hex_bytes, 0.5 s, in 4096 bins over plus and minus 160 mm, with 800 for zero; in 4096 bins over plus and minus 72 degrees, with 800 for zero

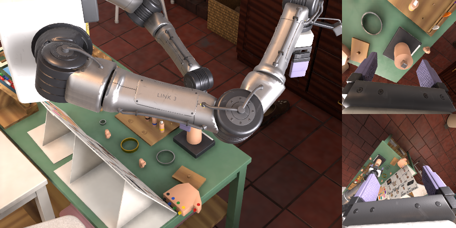R 290 791 1013, 0 100 0, 14 0 -99, 94. L 49 1211 1235, -13 99 5, 40 0 92, 88. Camera 1350, -1 69 72, 100 2 0

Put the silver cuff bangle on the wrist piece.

8008008008008008000008D66D48469149534400F6
